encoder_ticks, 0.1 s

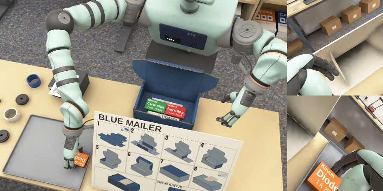R joints 121 59 -118 84 89 -41 75, 705 -214 799, 0 3 -100, 100 1 0, 43, tips 13 9 105, 18 64 106, 3 64 106. L joints 92 85 -31 118 136 -110 110, 487 200 1034, -18 -39 -90, -97 -8 23, 47, tips 13 -9 104, 17 -69 106, 3 -69 105. Torso joints 106. Base. Camera 938 103 1717, -52 -17 -84, -33 94 2
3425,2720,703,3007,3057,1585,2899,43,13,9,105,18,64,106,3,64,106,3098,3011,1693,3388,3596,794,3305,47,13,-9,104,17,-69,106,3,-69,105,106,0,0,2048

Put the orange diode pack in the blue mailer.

3425,2720,703,3007,3057,1585,2899,26,14,25,103,18,58,105,3,62,105,3098,3012,1693,3388,3596,794,3305,47,12,-9,104,17,-69,106,3,-69,105,106,0,0,2048
